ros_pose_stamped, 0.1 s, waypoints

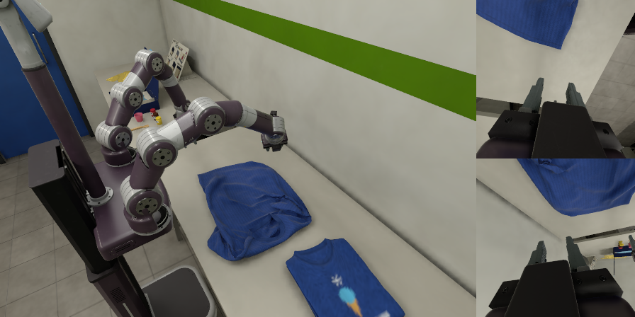R 619 -92 336, 36 48 -80, -89 43 -14, 42. L 398 334 192, 0 0 -100, -100 0 0, 47. Base. Camera 31 -840 1034, 38 68 -63, 85 -52 -5
right_pose: {position: {x: 0.6187, y: -0.0917, z: 0.3355}, orientation: {x: -0.521, y: 0.793, z: 0.107, w: 0.297}}
right_gripper: {position: 0.0416}
left_pose: {position: {x: 0.3977, y: 0.3335, z: 0.1919}, orientation: {x: 0.707, y: -0.707, z: 0.000, w: 0.002}}
left_gripper: {position: 0.0466}
base: {forward: 0.0000, left: 0.0000, turn_left: 0.000}

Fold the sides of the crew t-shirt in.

right_pose: {position: {x: 0.5705, y: -0.1326, z: 0.3155}, orientation: {x: -0.559, y: 0.781, z: 0.097, w: 0.259}}
right_gripper: {position: 0.0456}
left_pose: {position: {x: 0.3980, y: 0.3263, z: 0.1819}, orientation: {x: 0.708, y: -0.706, z: 0.002, w: 0.002}}
left_gripper: {position: 0.0416}
base: {forward: 0.0001, left: 0.0005, turn_left: -0.001}
